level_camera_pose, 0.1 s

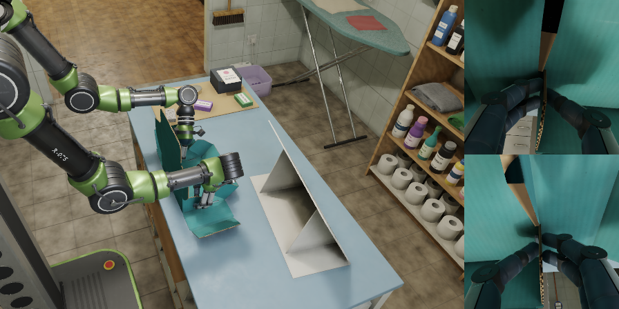R -57 991 798, -29 95 -13, 42 0 -91, 0, tips 0 -10 145, 12 8 147, -12 7 145. L -154 991 1011, -29 95 -13, 42 0 -91, 0, tips 0 8 144, 12 -5 147, -12 -6 145. Base. Camera 1025, 4 69 72, 100 -6 0
R486748450471595487542500409000t500500500i500500500m500500500 L461748503471595487542500409000t500500500i500500500m500500500 B500500500

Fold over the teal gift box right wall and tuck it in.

R486748449472595486542500409008t500495499i500507500m500507500 L462749503472595487542500409000t500472483i500526484m500523488
